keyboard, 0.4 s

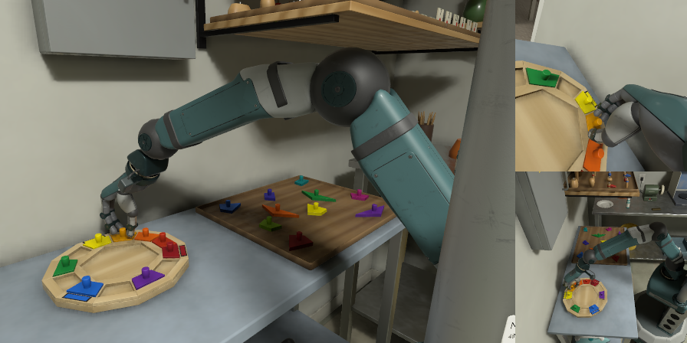R -285 324 658, 1 100 4, -89 -1 45, 24, tips 15 28 124, 24 67 125, 6 67 125. Base. Camera 367, 0 28 96, 100 -1 0

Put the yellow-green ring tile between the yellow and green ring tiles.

> r38 w12 e1
